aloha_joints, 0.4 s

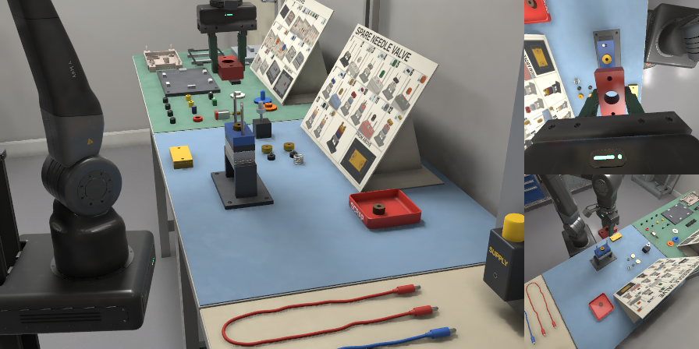R joints -38 0 87 0 93 -64, 346 141 258, 0 1 -100, -98 -20 0, 44. Torso joints 380. Base. Camera 363 -1150 598, 3 91 -41, 100 -4 -1
[-0.656, -0.003, 1.514, 0.009, 1.624, -1.117, 0.40, 0.380, 0.000, 0.000, 0.000]

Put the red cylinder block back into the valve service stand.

[-0.519, 0.006, 1.561, 0.001, 1.569, -1.255, 0.34, 0.380, 0.000, 0.000, 0.000]
